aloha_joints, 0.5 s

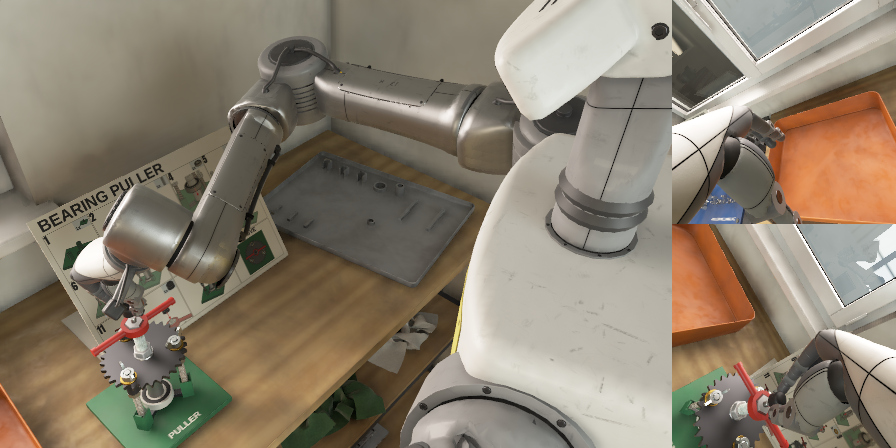R joints 84 30 -84 116 49 -99 95, 593 18 245, 1 -25 -97, 100 6 -1, 7, tips 16 34 134, 17 66 136, 7 47 73, -11 45 65. L joints 34 62 -12 127 53 -100 51, 596 375 342, 0 0 -100, -99 -11 0, 104, tips 9 10 133, 25 -112 135, 6 -113 135, -11 -113 131. Torso joints 784. Base. Camera 88 408 854, 33 -70 -63, -91 -42 0
[0.600, 1.087, -0.209, 2.215, 0.928, -1.742, 0.895, 1.00, 0.009, 0.010, 0.133, 0.025, -0.112, 0.135, 0.006, -0.113, 0.135, -0.011, -0.113, 0.131, 1.472, 0.529, -1.465, 2.033, 0.853, -1.727, 1.662, 0.06, 0.016, 0.034, 0.134, 0.017, 0.066, 0.136, 0.007, 0.047, 0.073, -0.011, 0.045, 0.065, 0.784, 0.000, 0.000, 0.000]

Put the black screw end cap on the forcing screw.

[0.600, 1.087, -0.209, 2.215, 0.928, -1.742, 0.895, 1.00, 0.009, 0.010, 0.133, 0.025, -0.112, 0.135, 0.006, -0.113, 0.135, -0.011, -0.113, 0.131, 1.465, 0.532, -1.470, 2.031, 0.844, -1.721, 1.660, 0.00, 0.017, 0.040, 0.133, 0.017, 0.062, 0.134, 0.006, 0.047, 0.074, -0.011, 0.044, 0.065, 0.784, 0.000, 0.000, 0.000]
